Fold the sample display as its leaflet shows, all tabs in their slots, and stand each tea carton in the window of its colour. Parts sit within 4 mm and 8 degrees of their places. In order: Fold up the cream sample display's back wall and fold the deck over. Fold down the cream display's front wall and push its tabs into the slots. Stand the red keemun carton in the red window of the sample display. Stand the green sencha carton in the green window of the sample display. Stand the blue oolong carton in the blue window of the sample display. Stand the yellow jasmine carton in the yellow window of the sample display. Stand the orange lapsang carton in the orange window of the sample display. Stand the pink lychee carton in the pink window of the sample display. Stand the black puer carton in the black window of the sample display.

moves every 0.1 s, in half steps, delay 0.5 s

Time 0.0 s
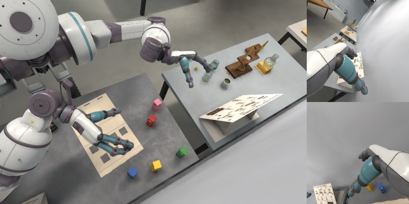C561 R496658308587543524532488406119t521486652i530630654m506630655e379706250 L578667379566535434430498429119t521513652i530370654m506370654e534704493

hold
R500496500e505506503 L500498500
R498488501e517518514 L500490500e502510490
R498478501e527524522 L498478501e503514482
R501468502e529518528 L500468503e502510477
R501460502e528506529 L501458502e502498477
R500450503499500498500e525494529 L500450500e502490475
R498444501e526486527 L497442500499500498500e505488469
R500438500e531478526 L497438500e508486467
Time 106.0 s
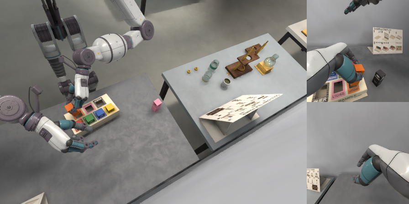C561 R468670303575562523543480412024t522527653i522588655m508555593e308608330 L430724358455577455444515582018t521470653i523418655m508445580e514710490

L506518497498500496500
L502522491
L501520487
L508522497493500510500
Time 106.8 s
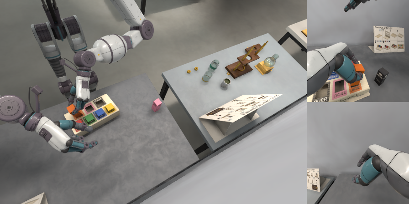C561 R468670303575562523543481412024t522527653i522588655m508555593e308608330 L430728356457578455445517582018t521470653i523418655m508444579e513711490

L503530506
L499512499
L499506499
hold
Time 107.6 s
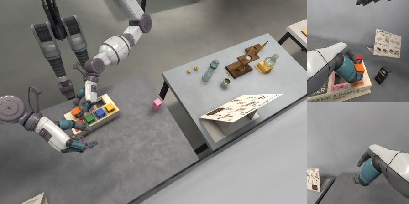C561 R467670303575562523543480412024t522527653i522588655m508555593e308608330 L434738359445564446442517580018t522470653i523418655m508444579e511712506

hold
Lt500501500
Lt500501500i500499500
L500498500t500502500
Lt500505500i499495500m500500501
L500494500t499508500i498491499m500501506
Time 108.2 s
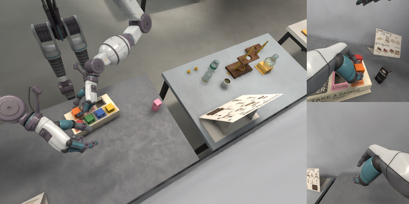C561 R468670303575562523543481412024t522527653i522588655m508555593e308608330 L434739359445564446442517579019t523470653i523417655m508444579e510712507

L499484501t499510500i499489499m500500507
L497468503t499511500i499489500m500500507
L496450504t500509500i500491500m500500507e519488488
L504440504t500504500m500501506
L540454512m500501505
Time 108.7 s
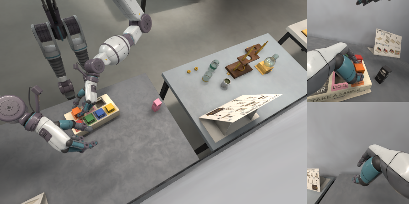C561 R468670303575562523543481412024t522527653i522588655m508555593e308608330 L434739359445564446442517579025t523474653i522412655m508444579e510712507

L580478522e561446537
L606492529e571430553
L612496529497500500500e567426558
L609496529e558426558
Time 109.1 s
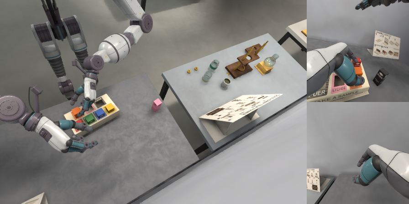C561 R468670303575562523543481412024t522527653i522588655m508555593e308608330 L434730360445564446441517579044t522486653i521398654m508445590e513710505

L609498529e552428556
L608498527499500499500e546428553
L609500529e541428550
L609498529497500500500e535430548
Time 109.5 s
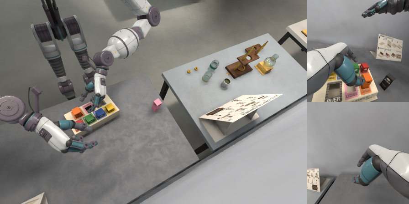C561 R468670303575562523543480412024t522527653i522588655m508555593e308608330 L452726364445563446442517579044t522486653i522398654m508446593e526698513

L609500529e531434547
L608502530e525438541
L609500529499498499500e522440539
L608502527
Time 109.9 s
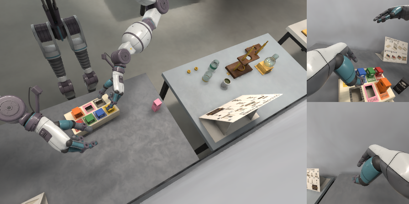C561 R468670303575562523543480412024t522527653i522588655m508555593e308608330 L474726370446563445442519579044t522486653i522398654m508446593e535684524

L608504527499500499500
L608504527497500500500
L609506529
L609508529
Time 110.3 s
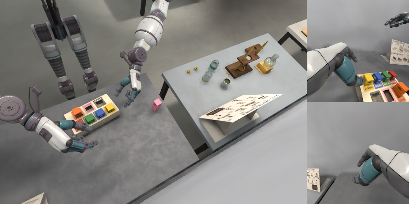C561 R468670303575562523543480412024t522527653i522588655m508555593e308608330 L496726375446563444442520579044t522486653i522398654m508446593e541670533

L608506527499498499500
L608506527
L606510529499500499500
L609510526
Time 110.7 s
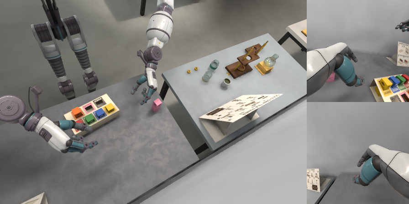C561 R468670303575562523543481412024t522527653i522588655m508555593e308608330 L517727381446562443442521579044t522486653i522398654m508446593e544661538

L600514523499498499500e503496497
L566510514e499506499
Le497506500
L501500499500500500500
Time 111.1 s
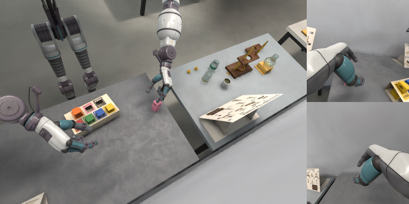C561 R468670303575562523543481412024t522527653i522588655m508555593e308608330 L536728385446562443441522578044t522486653i522398654m508446593e545657540

L497500500
hold
hold
L478510483t500496500i500504500
